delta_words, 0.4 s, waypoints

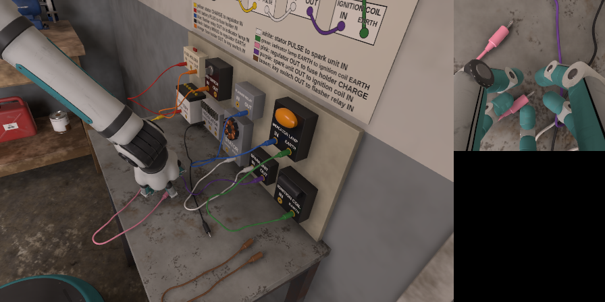R -140 506 554, -1 83 55, 96 17 -24, 33, tips 0 -24 146, 22 -7 147, 14 19 146, -17 20 146, -26 -7 147. Base. Camera 553, 3 59 80, 100 -5 0

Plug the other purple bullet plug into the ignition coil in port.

R left 20 up 24 away 51 tipnear 2 ccw 28 open 2t500498500i502499500m502502500r501500501l502499500 B500500500
